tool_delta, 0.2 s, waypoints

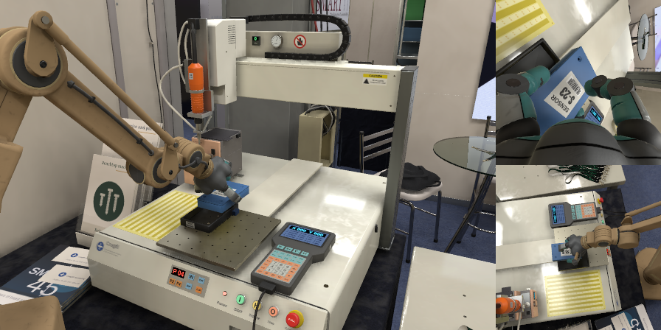R -71 459 1041, 38 65 66, 91 -38 -14, 68, tips 0 -54 119, 18 11 112, -51 29 119. Camera 595, 0 36 93, 100 1 0

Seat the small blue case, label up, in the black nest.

R489460492503501499485t500527493i500501499m535480488
